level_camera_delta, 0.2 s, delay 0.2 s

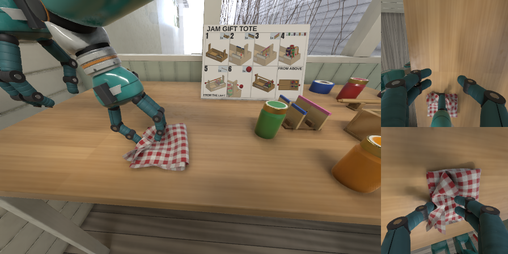R -102 187 234, 31 95 -3, 95 -31 -1, 38, tips 0 -29 146, 12 27 146, -12 27 147. L -268 89 249, 0 100 0, 9 0 100, 49, tips 0 34 145, 12 -33 147, -12 -33 147. Base. Head 5 35. Camera 220, 0 57 82, 100 0 0

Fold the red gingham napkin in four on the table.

R498495499500500501502t500499500i500501500m500501500 L500500500500500500501i500500500m500500500
